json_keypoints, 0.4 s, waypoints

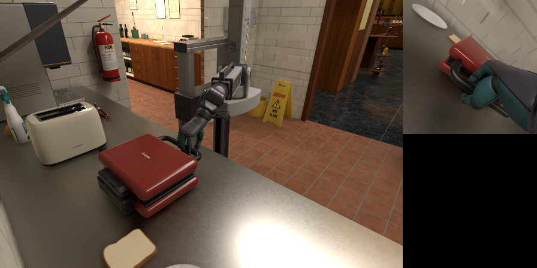R 297 -583 1000, 0 -19 -98, 0 -98 19, 22, tips 15 28 122, 21 65 123, 4 67 123, -12 65 120, -27 70 108. Camera 853 -1087 1480, -62 63 -47, 71 70 -1
{"arm": {"points": [296.8, -560.1, 1118.2, 297.1, -561.9, 996.3, 297.1, -603.6, 1004.3], "thumb": [15.4, 28.3, 122.3], "index": [21.1, 64.8, 123.1], "middle": [4.0, 66.7, 122.9], "ring": [-12.4, 64.8, 119.8], "little": [-27.3, 69.9, 107.6]}}

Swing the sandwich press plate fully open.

{"arm": {"points": [296.7, -560.7, 1115.9, 297.1, -568.0, 995.1, 297.0, -598.5, 1000.9], "thumb": [15.5, 36.2, 122.3], "index": [21.1, 63.8, 123.1], "middle": [4.1, 58.8, 123.0], "ring": [-12.5, 61.5, 119.0], "little": [-27.4, 61.2, 107.7]}}
